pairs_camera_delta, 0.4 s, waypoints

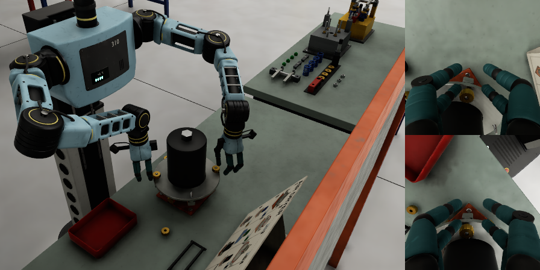R -192 122 1222, 3 79 61, -17 -60 78, 30, tips 18 -23 131, 19 23 131, -19 23 131, -19 -26 132. L 84 105 1259, -9 81 58, 43 56 -71, 30, tips 19 23 131, 19 -23 131, -19 -26 132, -19 23 131. Base. Camera 953, 3 -79 -61

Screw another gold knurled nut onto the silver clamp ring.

R: position x=+34 y=+13 z=-14 rotation rx=+0.0 ry=-0.5 rz=+0.2 grip=+1 index index_x=+0 index_y=+0 index_z=+0 middle middle_x=+0 middle_y=+0 middle_z=+0 ring ring_x=+0 ring_y=+3 ring_z=+0 | L: position x=-37 y=-7 z=+7 rotation rx=+0.1 ry=+0.6 rz=-0.3 grip=+1 thumb thumb_x=+0 thumb_y=+0 thumb_z=+0 index index_x=+0 index_y=+0 index_z=+0 middle middle_x=+0 middle_y=+3 middle_z=-1 ring ring_x=+0 ring_y=+0 ring_z=+0 | base forward=+0 left=+0 turn_left=+0.0
